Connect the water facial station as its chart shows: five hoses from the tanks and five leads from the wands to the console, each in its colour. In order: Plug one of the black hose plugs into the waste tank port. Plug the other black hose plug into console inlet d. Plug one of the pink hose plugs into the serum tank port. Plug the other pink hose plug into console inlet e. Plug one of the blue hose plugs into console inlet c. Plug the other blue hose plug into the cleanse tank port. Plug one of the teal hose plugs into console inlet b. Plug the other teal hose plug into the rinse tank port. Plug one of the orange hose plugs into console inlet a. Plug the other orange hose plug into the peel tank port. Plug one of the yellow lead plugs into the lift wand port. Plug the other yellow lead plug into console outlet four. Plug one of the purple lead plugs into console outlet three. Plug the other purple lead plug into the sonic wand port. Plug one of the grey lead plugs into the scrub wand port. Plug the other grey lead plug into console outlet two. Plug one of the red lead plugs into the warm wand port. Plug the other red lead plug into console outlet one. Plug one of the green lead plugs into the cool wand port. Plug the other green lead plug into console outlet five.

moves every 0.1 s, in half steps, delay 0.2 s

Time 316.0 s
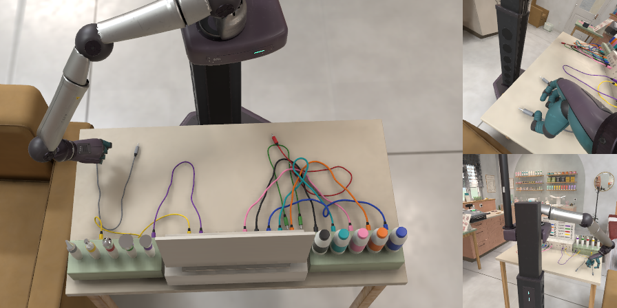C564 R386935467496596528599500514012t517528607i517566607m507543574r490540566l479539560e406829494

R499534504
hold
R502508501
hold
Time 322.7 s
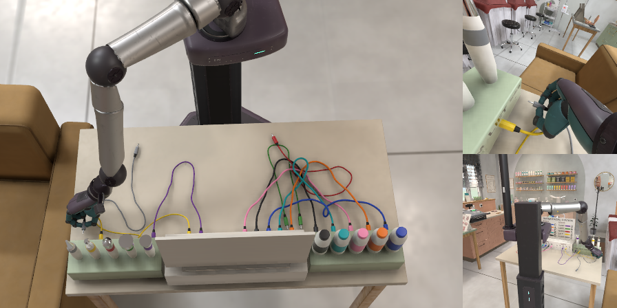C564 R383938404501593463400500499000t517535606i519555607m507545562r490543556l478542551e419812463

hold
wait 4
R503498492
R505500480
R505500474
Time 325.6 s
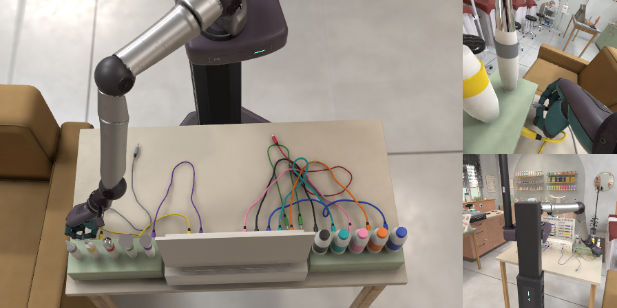C564 R384938394500593463400500500000t516536606i519556608m507545562r490543556l478542551e425814457

R505494480
hold
R505494485
R503496491
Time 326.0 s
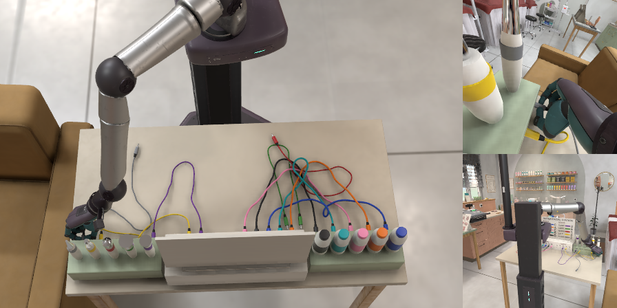C564 R384937393500593463400500500000t516536606i519556608m507545562r490543556l478542551e426814456

R503496497
R504496501
R502498505
R502498505
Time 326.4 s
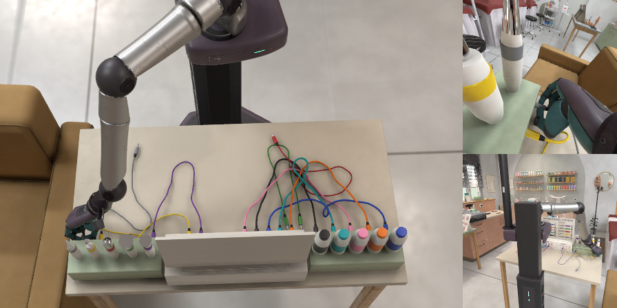C564 R384937393500593463400500500000t516536606i519556608m507545562r490543556l478542551e426814456

hold
hold
hold
Rt502508496i502491494
Rt499500500i500499500
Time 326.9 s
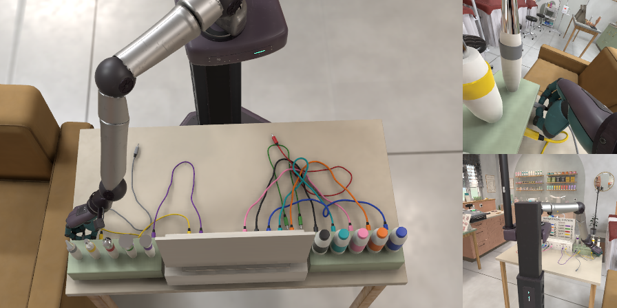C564 R384937393500593463400500500000t517535606i519556608m507545562r490543556l478542551e425814456

Rt500498500i500502500
Rt500496501i499504500
Rt500492499i499510499m500499503r500499502l500499501
Rt500492500i499510499m500499506r500496503l500499504
Rt500497500i499506500r500499505l500499503
Ri499501500m500500506r500499503l501499505
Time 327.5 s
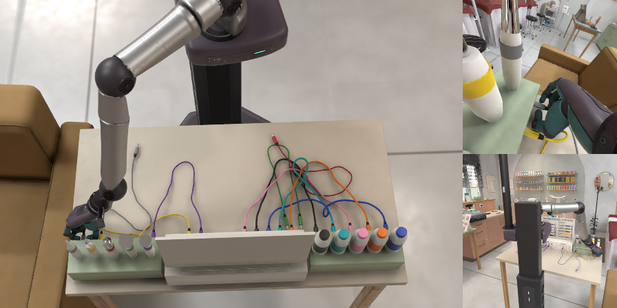C564 R384937393500593463400500500010t517529606i518564608m507544564r490542557l478541552e425814456

R504488506t500499501m499500506r500501505l501500503
R504472508i500499500l500500503
R501452522500498500500t500498500m500500503r500501503l500500502
R500440542500496500500t500499500r500500502
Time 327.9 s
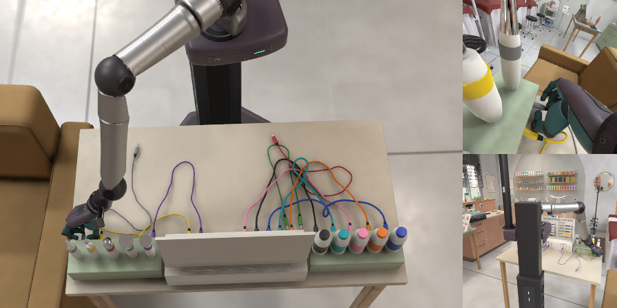C564 R384937394500593463400500499012t517528606i517567608m506544572r490541563l478540557e425813457

R504440561500484500500e463428551
R513450570500464500500r500499501l501499501e444440580
R523462567501446498500t500501500r500499501e434456602
R527472561499436497500
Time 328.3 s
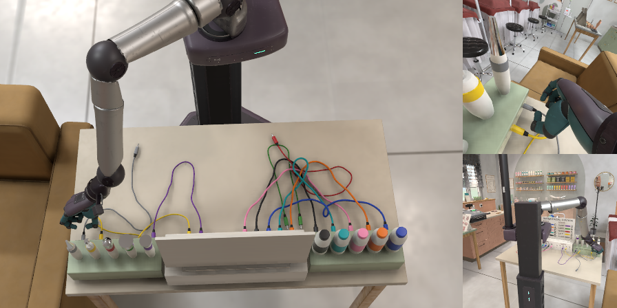C564 R385927401502593463400500494013t517527607i517567608m506544574r490541565l478540559e422803461

R530478553498432499500
R529482549498430499500
R529482549498430499500
R529484549498428499500
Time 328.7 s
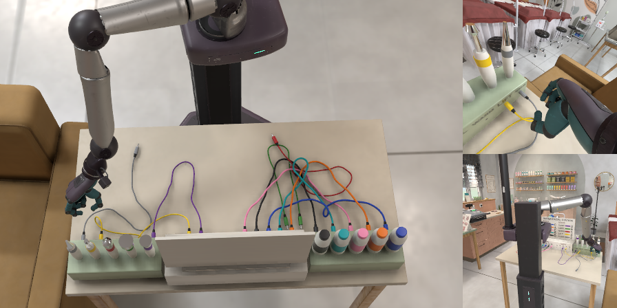C564 R389923411516593467409501459013t517528607i517567608m506544574r490540566l479539560e411797479

R527484550498430499500
R527488550500430500500
R525490549500430500500
R525494549500430500500
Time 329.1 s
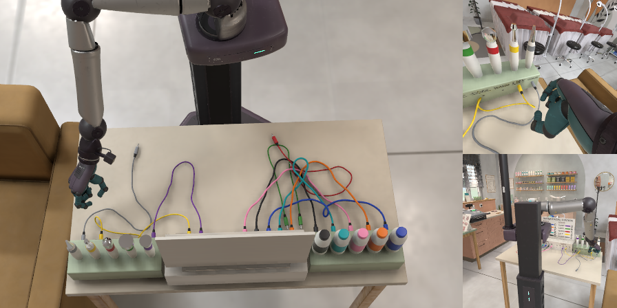C564 R395920419528593476434501425013t517528607i517567608m506544574r490540566l479539560e402801503

R523496549498430499500
R525500549498430499500e513584577
R527504550499432497500e511562540
R530506547499432497500e509542518
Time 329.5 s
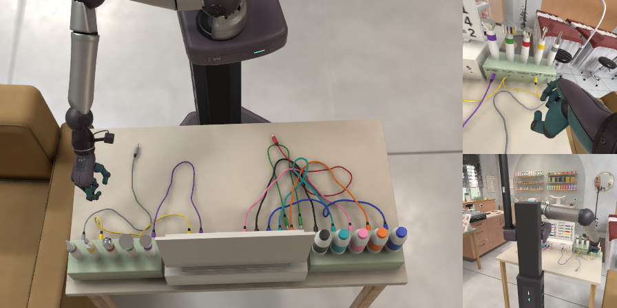C564 R400919428535593490469501405013t517528607i517567608m506544574r490540566l479539560e401816527

R530510547499432497500e503528497
R531512545498430499500e499514478
R531514545500430500500
R531516545500430500500
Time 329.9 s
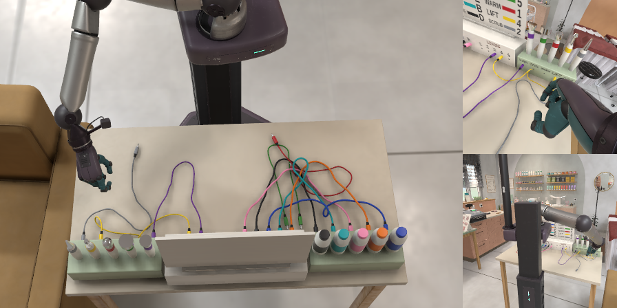C564 R404921437537593504510500400013t517528606i517567608m506544574r490540566l479539560e403824532

R532518547501432498500
R532520547501432498500
R532524547503432499500
R533526546502430501500e501516456
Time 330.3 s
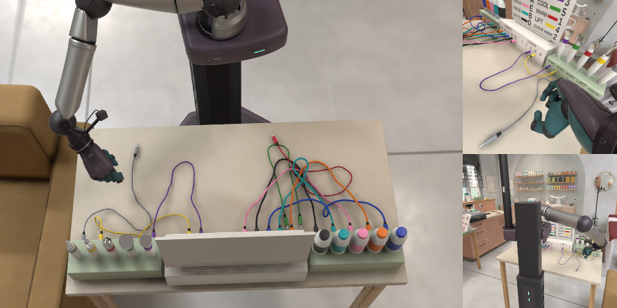C564 R409924445532593518549500413013t517528606i517567608m506544574r490540566l479539560e402826527

R532528547502430501500
R532528547500430500500
R533526546500434500500
R530524542500438500500
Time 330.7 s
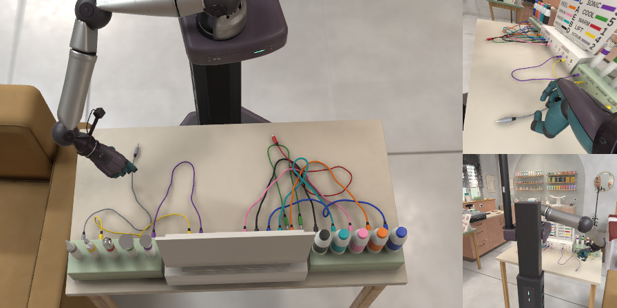C564 R414928454522593530580500440013t517528606i517567608m506544574r490540566l479539560e402829520

R525520537502448501500
R520516528502460501500
R512510519500474500500
hold
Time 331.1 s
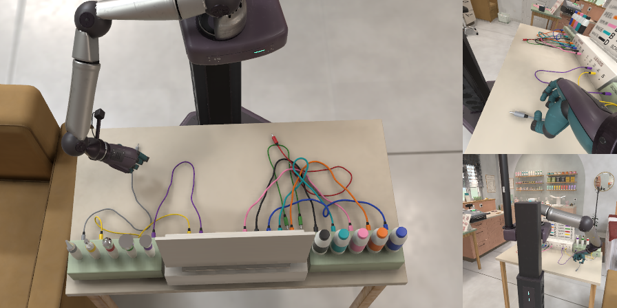C564 R418933461510593536596500471013t517528606i517567608m506544574r490540566l479539560e403829513

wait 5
R502500501
hold
hold
R500508511496500501500e500508517
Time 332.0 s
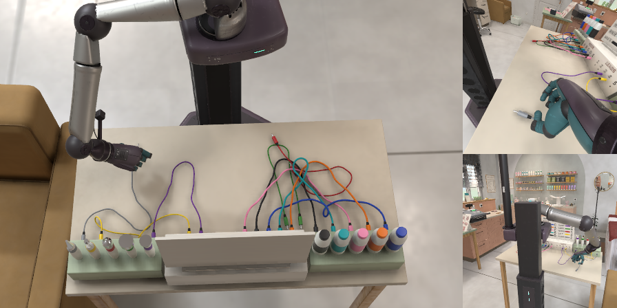C564 R419934463507593536598500479013t517528606i517567608m506544574r490540566l479539560e403829511

R497516520490498503500e501510534
R492528535482498504500e500512553
R490536541477498505500e500504553
R490544539480498503500e501502534
R495544526486498504500e500502506
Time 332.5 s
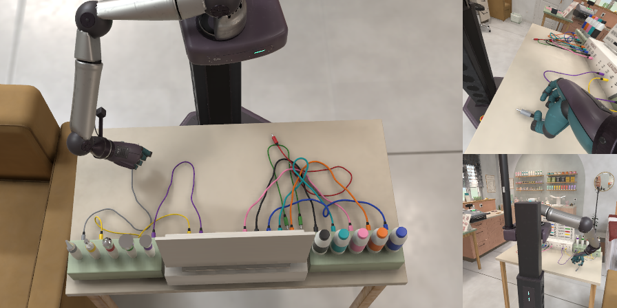C564 R419936465506595532598500480013t517528606i517567608m506544574r490540566l479539560e403831515

R498538512e500504487
R501528504e501504485
R502516501e500502487
hold
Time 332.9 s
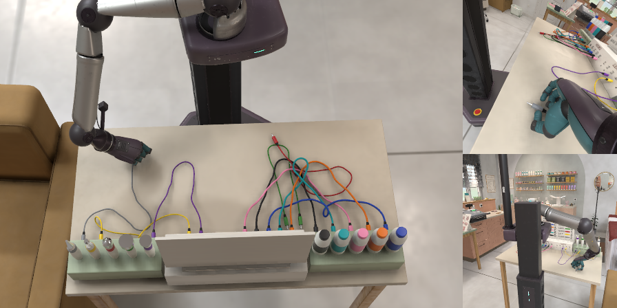C564 R417944470504597523598500481013t517528607i517567608m506544574r490540566l479539560e403831518

hold
hold
Rt500504500i501495500
hold
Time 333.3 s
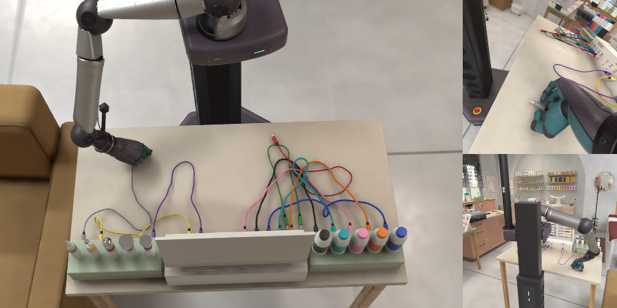C564 R417946470504597523598501481012t517528606i517567608m506544574r490540566l479539560e403831517

Rt500504500i500495500
Ri500495500
Rt500502500i500495500
Rt500502500i501495500
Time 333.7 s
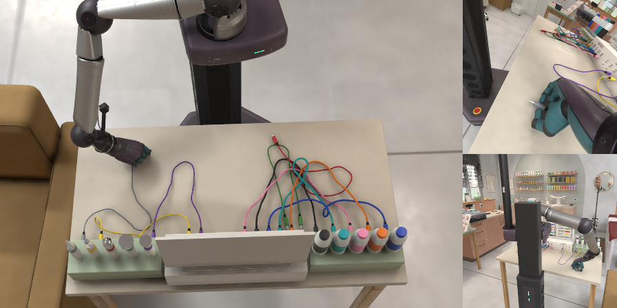C564 R417946470504597523598501481006t518532606i518561608m506544574r490540566l479539560e403831517

Rt500503500i501495500
R502500501t500502498i500497498
R501502503t501508495i501492494m500500497r500500498l500501498
Rt502515491i503487490r500500497l501500497
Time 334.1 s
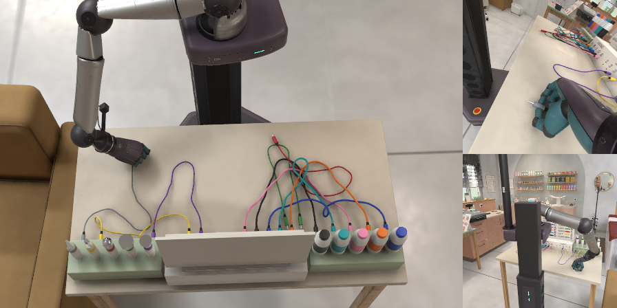C564 R417946470504597523598501481002t517534607i519557608m506544574r490540566l479539560e403831517

Rt502516491i503486491m500500497r500500497l501500497
R502500501t502516492i503485491m500500497r500500497l501500497
R503502499i503484491m500500497r500500497
Rm500500497r500500497l500500498
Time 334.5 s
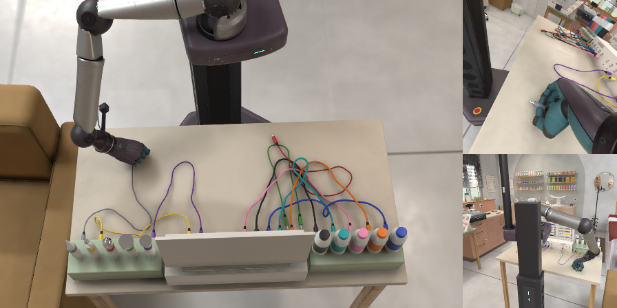C564 R417946470504597523598501481000t518535605i519556607m507544571r490540563l479539556e403832517

R502504501m500500497r500500497l500500498
hold
R502502501m500500497r500501498l500501498
hold
Rm500500497r499501498
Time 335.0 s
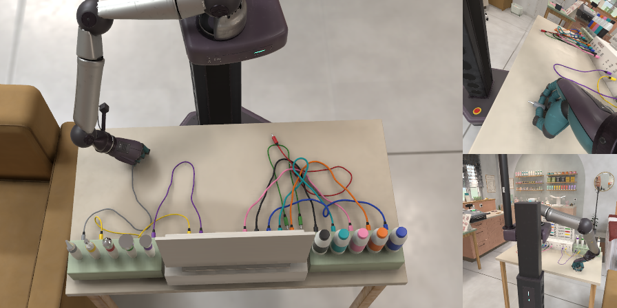C564 R417946470504597523598500481000t518535605i519555607m507544566r491540559l479539553e403832517

hold
Rm500501499r499501499l500501499
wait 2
R503482499r500502499
R506462494500502500500
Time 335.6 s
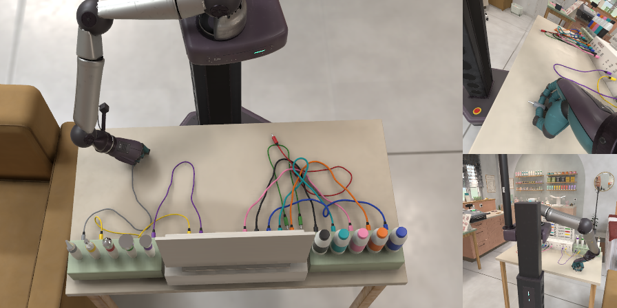C564 R417946470504597523598500481000t518535605i519555607m507545563r490542557l478541551e403832517

R517434481500510500500e489436496
R527418465501522498500e489422496
R534420451501540496500e491426501
R537434443502556494500e495440509
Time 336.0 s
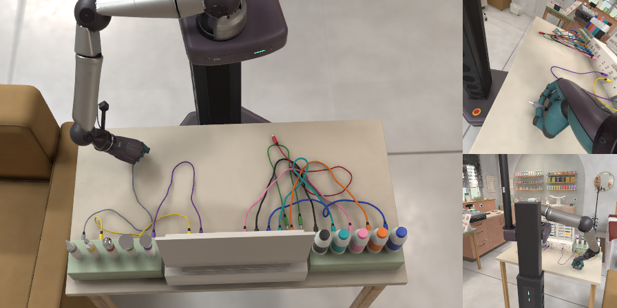C564 R418941469504597522598500479000t518535606i519555608m507545563r490543556l478541551e402827517

R535446442501568492500e497446509
R533452442499572491500e497452516
R531454441498572493500
R531456441498572493500
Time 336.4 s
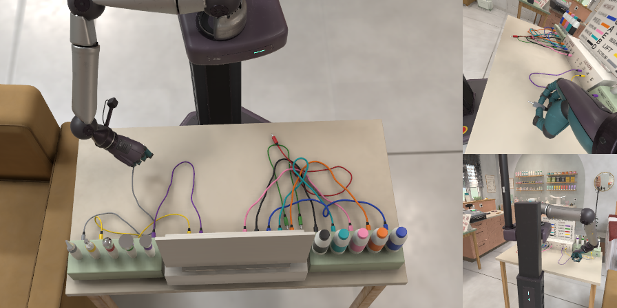C564 R424929460513597521588499452000t518535606i519555608m507545563r490543556l478541551e401815517

R531456443498572493500
R531458443496572492500
R533460444496572494500
R533464442495572496500
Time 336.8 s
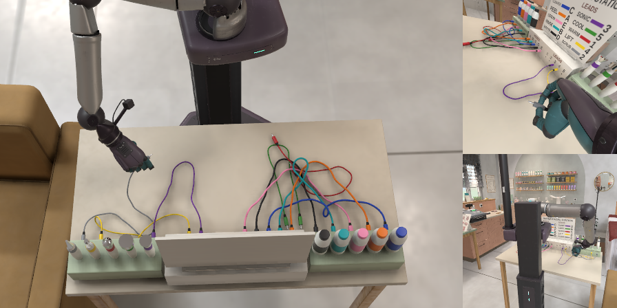C564 R430921449524596512560495420000t518535606i519555608m507545563r490543556l478541551e401808522

R533468444495572496500
R532472446495572496500
R533476444493572495500
R535478442492572497500
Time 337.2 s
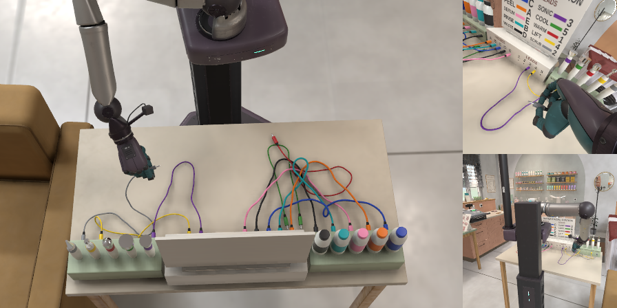C564 R435915438530595499521492403000t518535606i519555608m507545563r490543556l478541551e401806526

R536480441492572497500
R535484442494572500500e496548458
R535488442494572500500e498544423
R536490441493572502500e501546396
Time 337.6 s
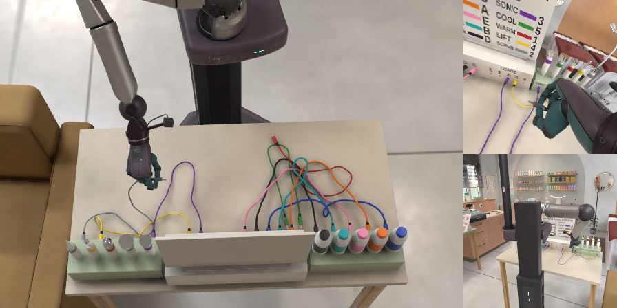C564 R441911428528594482478488403000t518535606i519555608m507545563r490543556l478541551e401810526

R538494439493572502500
R538496439493572502500
R538498441492572504500e536616394
R537500443492572504500e551622391
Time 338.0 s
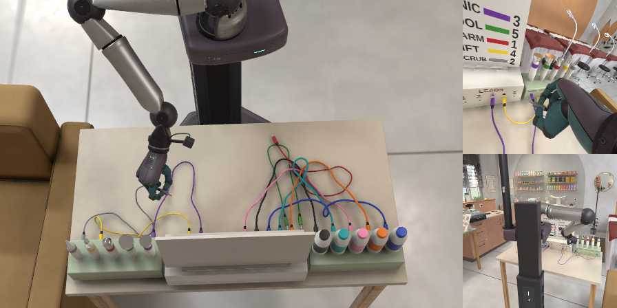C564 R446909417518593469440485422000t518535606i519555608m507545563r490543556l478541551e401819511

R537504443494572504500t503516491i503485489e568620386
R537504443496572505500e580594371
R538506446496570505500e584558360
R534504451496564505500e586524361
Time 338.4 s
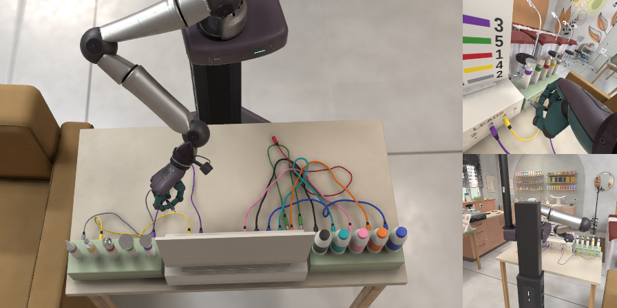C564 R451909407502592460413482454000t518535606i519555608m507545563r490543556l478541551e408838493

R529502461496550505500e573500384
R520500473499536504500e553488417
R512498485499520502500e533488450
hold
